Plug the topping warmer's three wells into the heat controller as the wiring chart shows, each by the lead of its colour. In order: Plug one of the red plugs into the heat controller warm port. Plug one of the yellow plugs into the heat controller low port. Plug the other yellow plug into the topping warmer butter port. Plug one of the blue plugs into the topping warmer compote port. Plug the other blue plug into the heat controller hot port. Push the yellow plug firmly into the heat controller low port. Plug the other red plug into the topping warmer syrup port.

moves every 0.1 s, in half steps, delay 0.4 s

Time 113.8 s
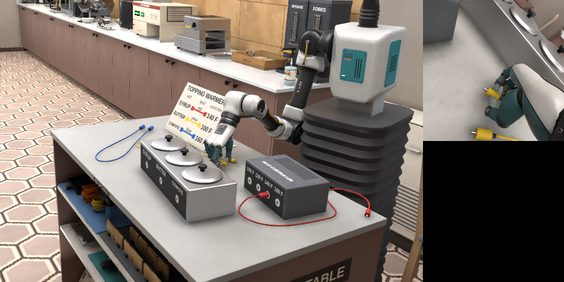C519 R515646617505600495436499423003t518533606i519558608m506545564r490542557l479541552e582633683

R502478500
R504484500
R504490500
hold
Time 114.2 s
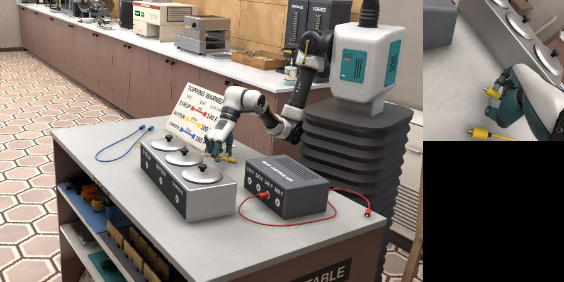C519 R515642617505600495436500423003t518533606i519558608m506545564r490542557l479541552e581633682

hold
hold
R503496488500488502500
R502494476502474502500t499501499i501495497
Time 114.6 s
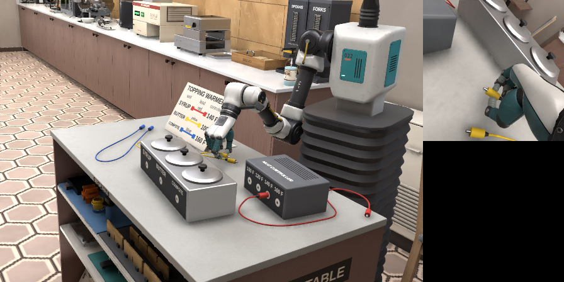C519 R515639617505600495436500423003t518533606i519558608m506545564r490542557l479541552e580632680

R503492470502466502500
R503494470500466502500
R505494469500466502500
R505494467500466500500
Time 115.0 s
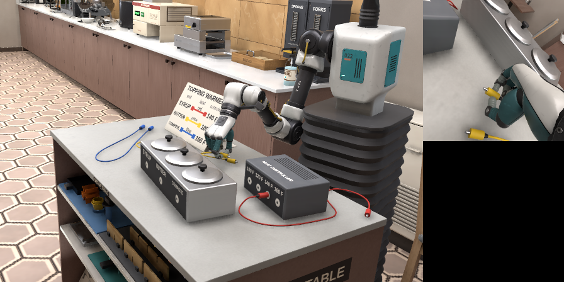C519 R515639615505600496441499419003t518533606i519558608m506545564r490542557l479541552e579632680

R505494465500466500500
R503496466500466502500
R505498465498466502500
R504498463498466502500
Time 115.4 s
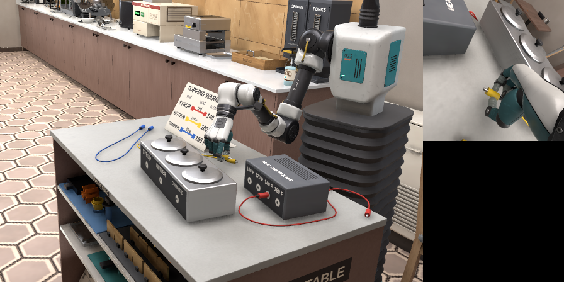C519 R516638609505600498462500408003t518533606i519558607m506545564r490542557l479541552e575630676

R504498461500466502500
R506498459500466502500
R508500461500466502500
R510502461498466502500
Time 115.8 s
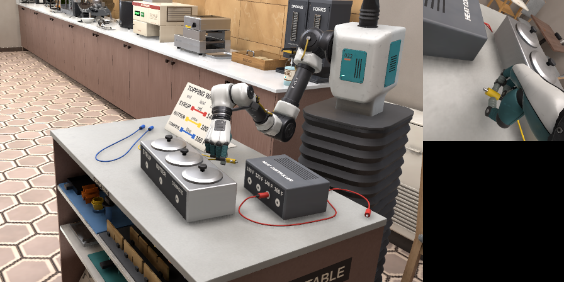C519 R516638602504600499485500401003t518533606i519558607m506545564r490542557l479541552e570626671

R508500461498468502500
R508498461500468502500
R512498459500472502500
R518502456500478500500
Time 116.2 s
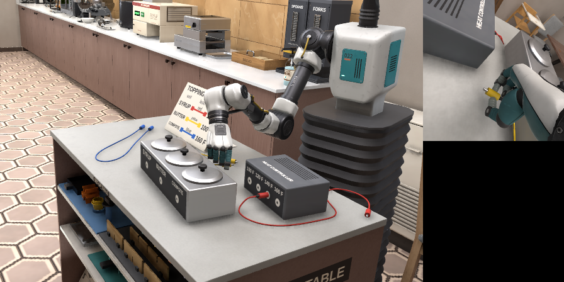C519 R516639594503600500510500400003t518533606i519558607m506545564r490542557l479541552e567622664

R521504454498482500500
R523502453498484500500
R520502458500488502500
R518500460
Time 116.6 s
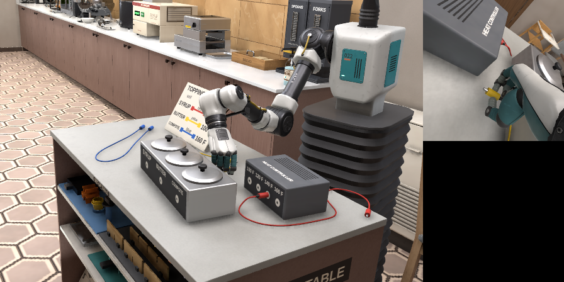C519 R518640586502600501530500405003t518533606i519558607m506545564r490542557l479541552e564617656

R518498464500498500500
R517498466
R517498468
R517498472
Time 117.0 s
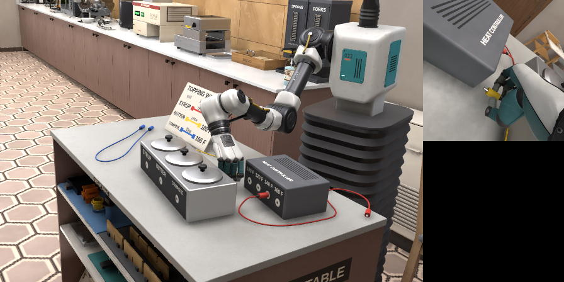C519 R521641577502600501540500408003t518533606i519558607m506545564r490542557l479541552e565612648

R512498483
hold
hold
hold
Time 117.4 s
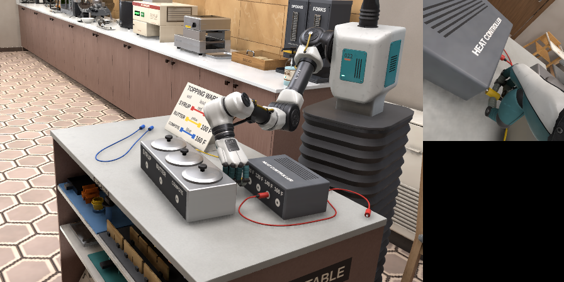C519 R524641570503600501540500408003t518533606i519558607m506545564r490542557l479541552e567608643

hold
hold
R502498502
hold
hold
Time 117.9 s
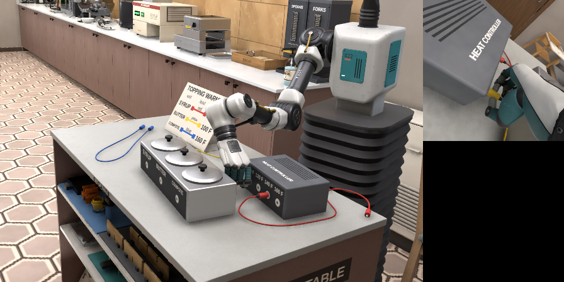C519 R525641568502600501540500408003t518533606i519558607m506545564r490542557l479541552e568608642

hold
R502496500
hold
hold
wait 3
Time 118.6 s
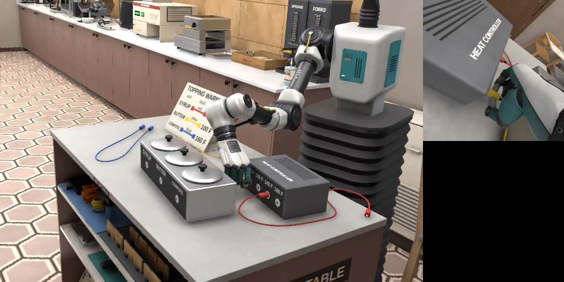C519 R525642568502600501540500408003t518533606i519558607m506545564r490542557l479541552e568608642

hold
hold
hold
hold
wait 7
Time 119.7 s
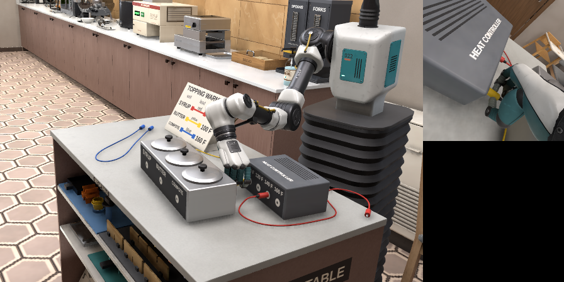C519 R525642568502600501540500408003t518533606i519558607m506545564r490542557l479541552e568608642

hold
hold
hold
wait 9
R504498502
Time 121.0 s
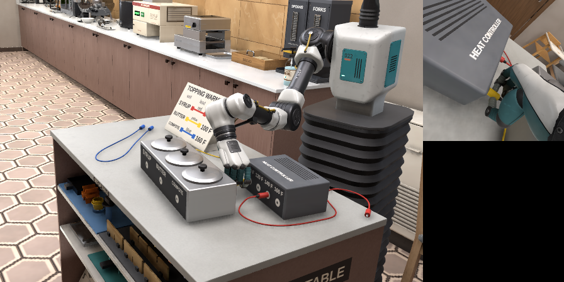C519 R525642568502600501540500408003t518533606i519558607m506545564r490542557l479541552e568608642

R506502501
R508502501
R508498501
hold
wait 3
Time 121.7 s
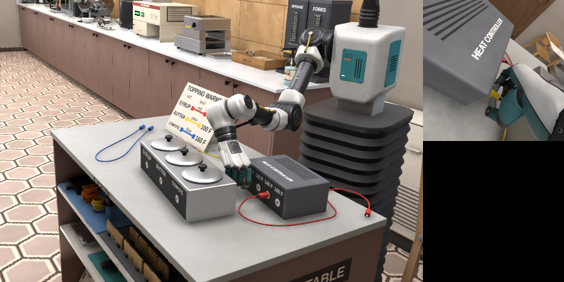C519 R526642568502600501540500408003t518533606i519558607m506545564r490542557l479541552e568608642

hold
hold
Rt501501499i500495498
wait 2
R504498502
R506498501
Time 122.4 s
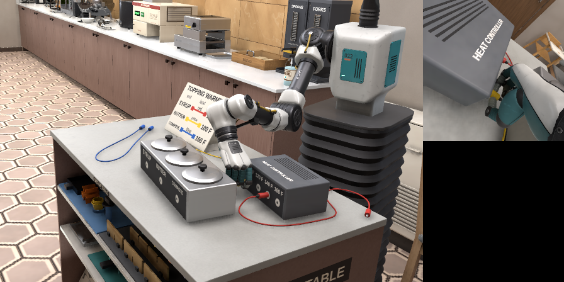C519 R526642568502600501540500408004t518533606i519558607m506545564r490542557l479541552e569608642

R508498501
R506498501
R506498503
hold
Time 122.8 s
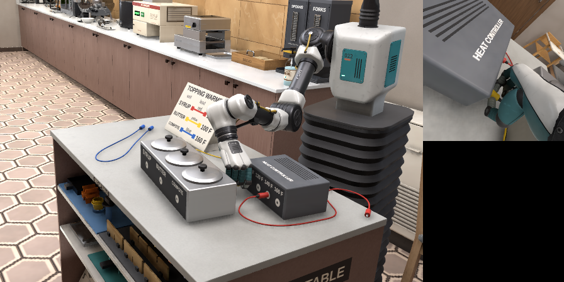C519 R526642569502600501540500408004t519532606i518558607m506545564r490542557l479541552e569608642

hold
hold
R500496498t499504498i501494496r499501499
R496496496i501493496m500500499l500501499
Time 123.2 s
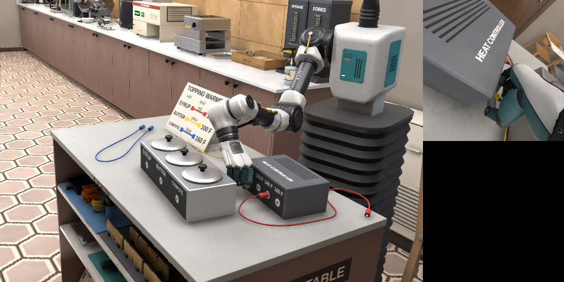C519 R527643569502600501540500408004t519532606i518558608m506545564r490542557l479541552e570609642

R494494497498500504500
R494494497497500508500r500501499
R496494496495500511500
R496494498495500509500m500501499
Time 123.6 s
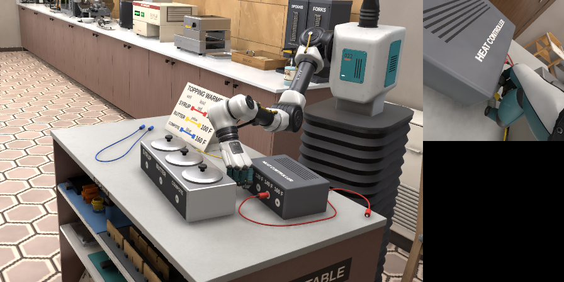C519 R527643569503600501540500408003t518533606i518558607m506545564r490542557l479541552e570609642

hold
hold
R502496500500500502500
hold
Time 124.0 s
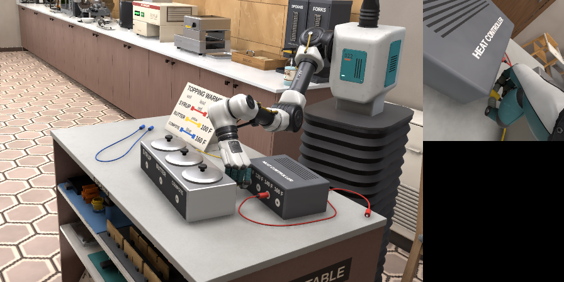C519 R525642568497600499540500408003t518533606i518558607m506545563r490543556l478542551e570609642

hold
hold
R506496499500498500500
R508496501500496500500
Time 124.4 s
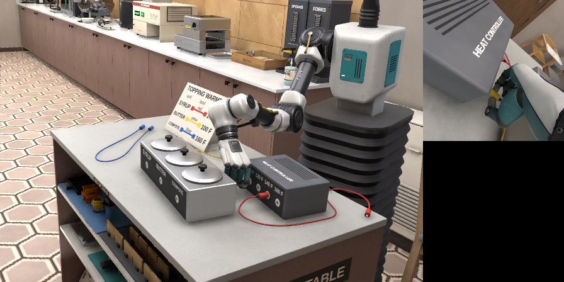C519 R524642568496600498540500408004t518533606i518558607m506545563r490543556l478542551e570609642

R510496501500496500500
R510496503500496500500
R510496503
R510496503
hold
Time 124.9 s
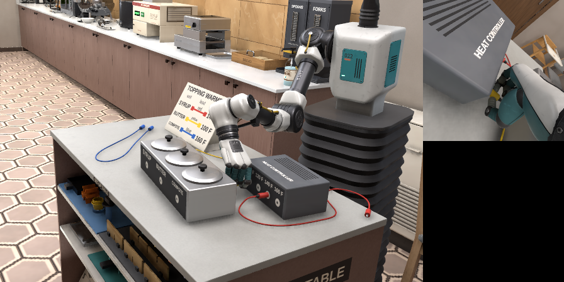C519 R525642568496600498542500409004t518533606i518558607m506545563r490543556l478542551e570609642

hold
hold
hold
hold
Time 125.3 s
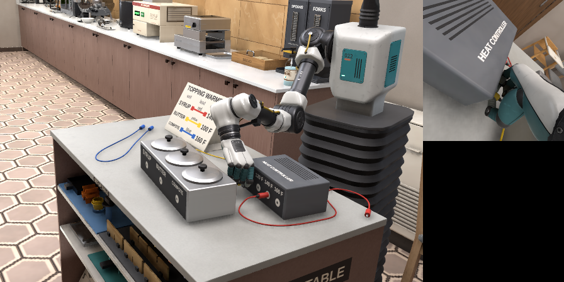C519 R527642568496600498543500410004t518533606i518558607m506545563r490543556l478542551e571610642

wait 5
R504498502
hold
R504498502
R504498502
R506498501
hold
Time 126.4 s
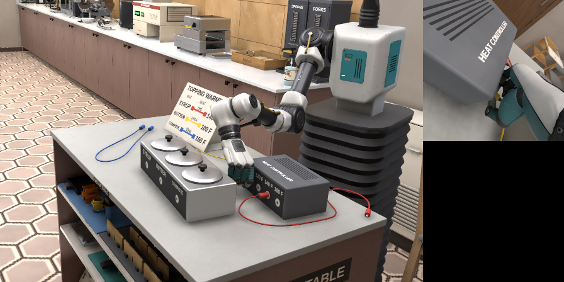C519 R527642568496600498543500410004t518533606i518558607m506545563r490543556l478542551e571610642

R504496502
hold
hold
hold
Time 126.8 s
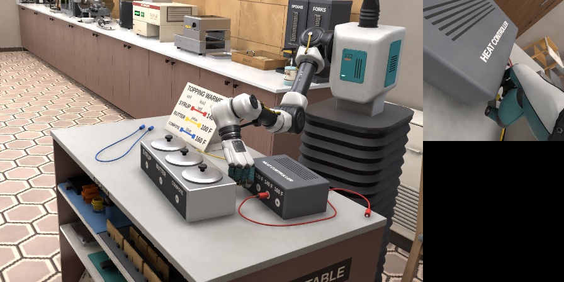C519 R527642569496600498543500410004t518533606i518558607m506545563r490543556l478542551e572611643

R504496500502500498500
R506494501504500496500
R506494501503500494500
R508496501503500494500
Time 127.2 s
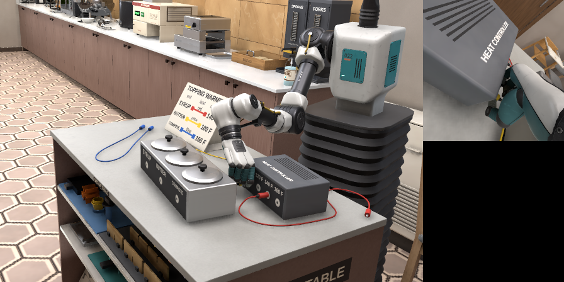C519 R527642569496600498543500410004t517533606i518558607m506545563r490543556l478542551e572611643

R508496501503500492500t500504497i501494498
R508496503503500492500
R508496503503500492500
R508496503503500494500
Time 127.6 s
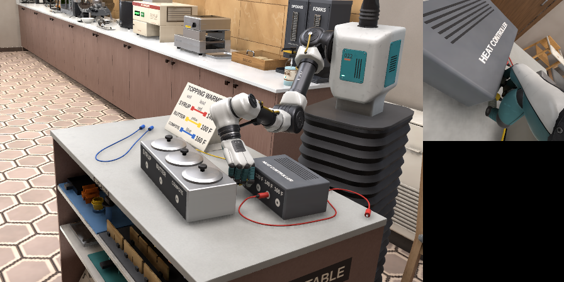C519 R527642569499600500543500410004t517533606i518558607m506545563r490543556l478542551e571610642

R510496503503500494500
R511496505503500494500i501492496
hold
R506496501
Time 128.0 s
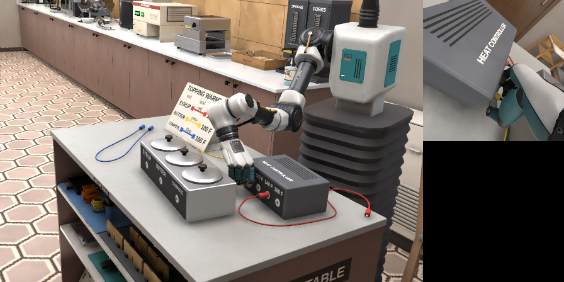C519 R528642569505600502543499410003t516534606i518558608m506545563r490543556l478542551e569609642

Rt501505499i501493497
hold
hold
hold
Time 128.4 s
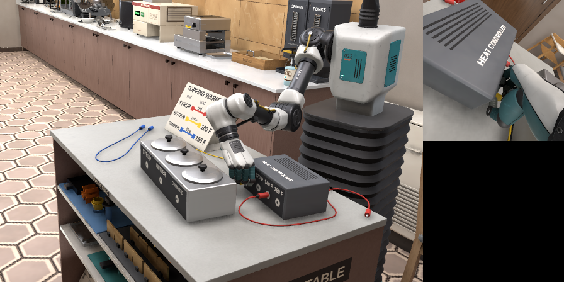C519 R529641570509600504543500410001t516535605i519556607m506545563r490543556l478542551e568608642

R506498501502500500500
R506498501502500498500
R508498503502500496500
R508498503502500496500
hold
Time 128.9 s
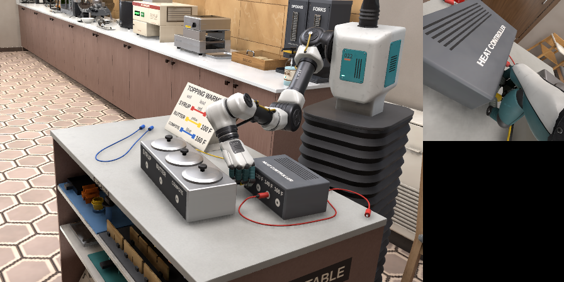C519 R529641570509600504543500410001t516534606i519556608m506545563r490543556l478542551e568608642

hold
R504498502t502503498i501495497
Rt501501499i501498499
Rt500499500i500501500
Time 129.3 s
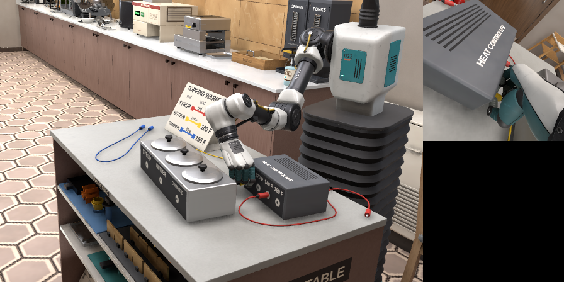C519 R530642570511599505542500409001t516535606i519556608m506545563r490543556l478542551e568608642

R504498502t500496500i500503500
R500498498498500502500t500494500i499505499
R493498495498500504500t501492502i499509499m500499505r500498503l501498502
R489496495497502506500t501497501i499506500m500498507r500499503l500499502
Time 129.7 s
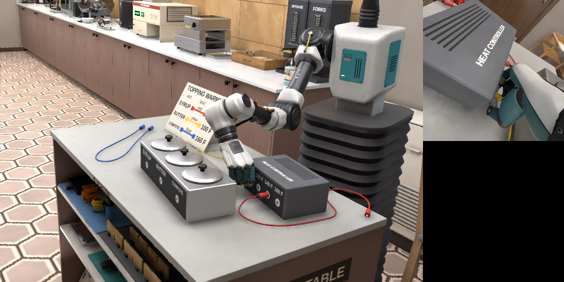C519 R529642570511599505542500409001t516535606i519556608m506545563r490543556l478542551e567607642

R487496495497502508500t501500500m500498507r500498507l501498505
R487498495497502508500t501502499m500500506r500500504l500499504
R489498493497502508500m500500505r500500504
R489498493497502506500r500500502l500500502
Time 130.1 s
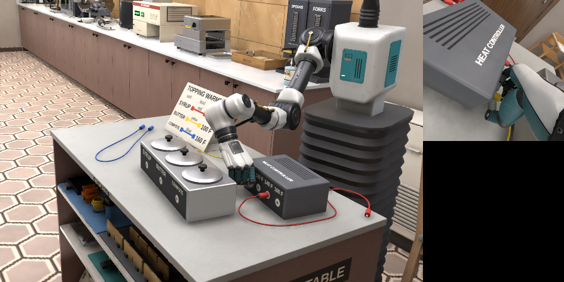C519 R529642569510599505542500409012t516527607i518564608m506545565r490542558l479541552e567607641

R491498495497500506500r500500502
R494496497r500500502l500500502
hold
Rr500499501
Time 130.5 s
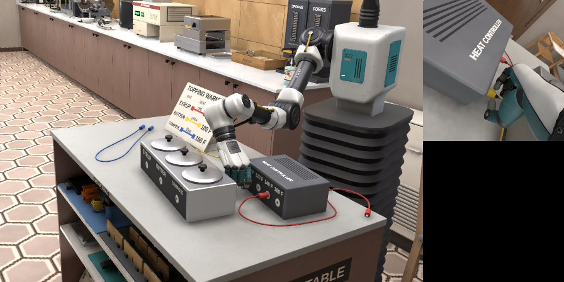C519 R525642568504600502541500409011t517528606i517565608m506543573r490541563l478540557e567607641

Rl501500501
hold
Rt501505500i501495500
R502496502
R502496504t500504500i500495500
Ri501495500
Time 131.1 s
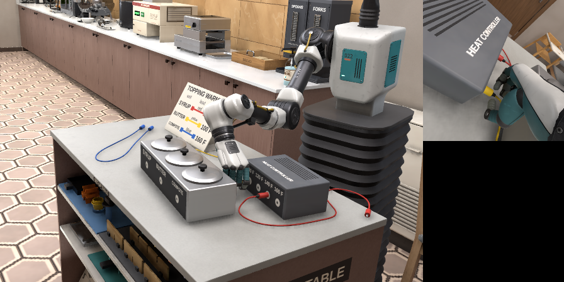C519 R524642567502600501541500409011t517529606i517565608m506543574r490540566l479539559e567606641

Rt500501500i501495500
Rt500502500i501495500
Rt500503500i500495500
Rt500503500i500500499
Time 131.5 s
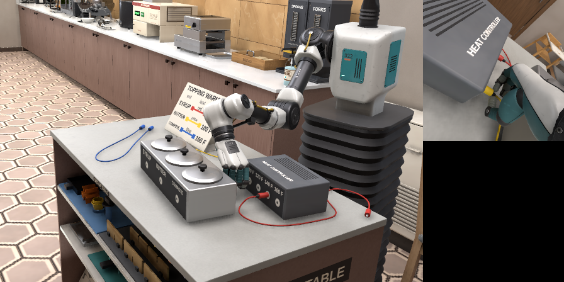C519 R524642568502600501541500409003t518533606i518560608m506543574r490540566l479539559e567606641

Rt500499500i500499499
Rt500502498i500496497m500500498r500500498l500500499
R504498498i501495498m500500497r500500497l500500497
R506496497t501504498i501495498m500500497r500500497
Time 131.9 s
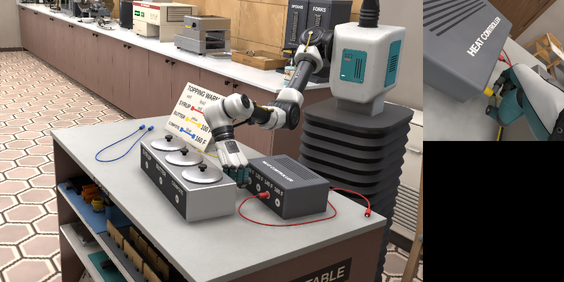C519 R524642568502600501541500409000t518535607i519555609m506543574r490540566l479539559e567607641

R506496497m500500497r500500497l500500497
R508496501m500500497r500500497
R515496507502500498500i501496498m500500497r500500497l500500498
R523496510504500496500i501495498m500500497r500500497l500501498
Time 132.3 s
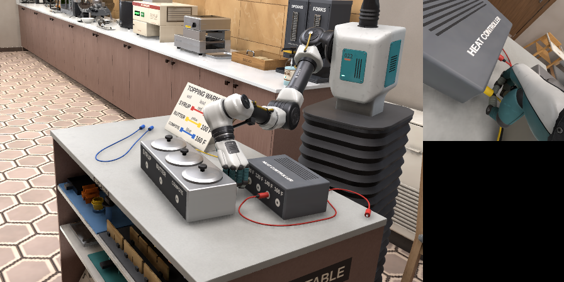C519 R524642568502600501541500409000t517535606i519554607m507543572r490540564l479540557e567607641

R525498509t501505498m500500497l501501498
Rm500500497r500501498l500501498
Rm500500497r500501498l500501498
hold
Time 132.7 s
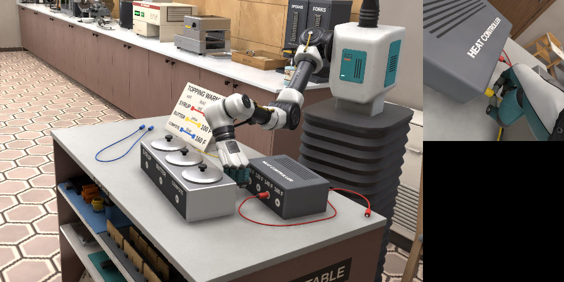C519 R525642568503600501541500409000t517536606i519554608m507544568r490540560l479540555e567607641

hold
Rm500501499r500501499l500501499
R506498501500500500500t501502499i500497498
R502498502500502500500t500499500i500501500m500500501r500500501l500500501
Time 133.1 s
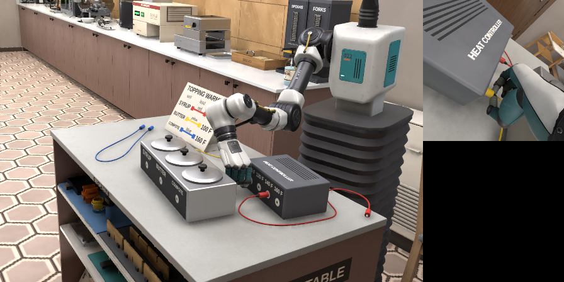C519 R526642569504600502540500409000t516536606i519554609m507544564r490541557l479541552e568608642

R498498502t500498500i500502500m500499501r500499501l500499501
R496498500500502500500
R492498499500504500500
R492496499
R494496501t501501500i500503500m500500502r500500502l500500501
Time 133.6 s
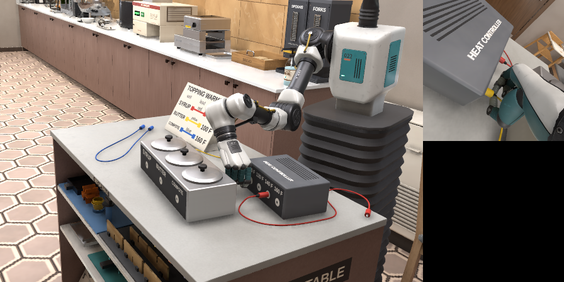C519 R526642569505600502540500408000t516535606i519555609m507544564r490541557l478542552e568608642

Rt501502500m500500505r500500504l501498503
Rm500500506
Rm500500506r500500504l500500502
Ri499500499m500500505r500500504l500500502
